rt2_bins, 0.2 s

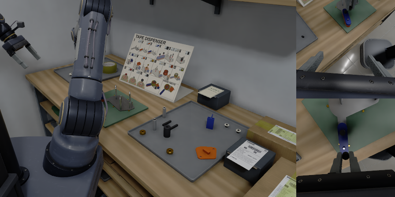R 521 -85 130, 0 0 -100, -95 -31 0, 17. L 538 173 225, -2 -57 -82, -100 4 0, 110. Base. Camera -522 -411 607, 88 3 -47, 3 -100 0

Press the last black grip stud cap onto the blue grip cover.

0 130 133 118 128 128 128 237 128 128 128 128 128 128 0 128 128 128
